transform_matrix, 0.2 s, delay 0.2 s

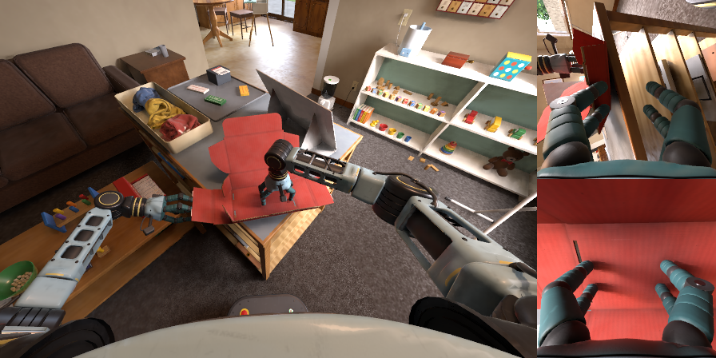R 482 -51 836, 0 0 -100, -14 99 0, 87, tips 19 -51 131, 19 52 131, -19 51 131, -19 -51 131. L 438 259 843, 13 -87 -47, -7 46 -88, 49, tips 19 33 131, 19 -32 131, -19 -32 131, -19 33 131. Base. Head -3 53. Camera 126 -2 1415, 61 -3 -80, -5 -100 0
right matrix: -0.990 -0.143 0.002 0.482 -0.143 0.990 -0.001 -0.051 -0.002 -0.001 -1.000 0.836; gripper: 0.087; thumb: 0.019 -0.051 0.131; index: 0.019 0.052 0.131; middle: -0.019 0.051 0.131; ring: -0.019 -0.051 0.131
left matrix: -0.988 -0.069 0.135 0.438 -0.152 0.461 -0.874 0.259 -0.002 -0.885 -0.466 0.843; gripper: 0.049; thumb: 0.019 0.033 0.131; index: 0.019 -0.032 0.131; middle: -0.019 -0.032 0.131; ring: -0.019 0.033 0.131
base: 0.000 0.000 0.000
head: -0.051 0.919

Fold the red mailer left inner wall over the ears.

right matrix: -0.990 -0.143 0.001 0.482 -0.143 0.990 0.000 -0.052 -0.001 0.000 -1.000 0.831; gripper: 0.086; index: 0.019 0.051 0.131; ring: -0.019 -0.050 0.131
left matrix: -0.990 -0.079 0.121 0.443 -0.144 0.574 -0.806 0.217 -0.006 -0.815 -0.579 0.896; gripper: 0.050; index: 0.019 -0.033 0.131; middle: -0.019 -0.033 0.131
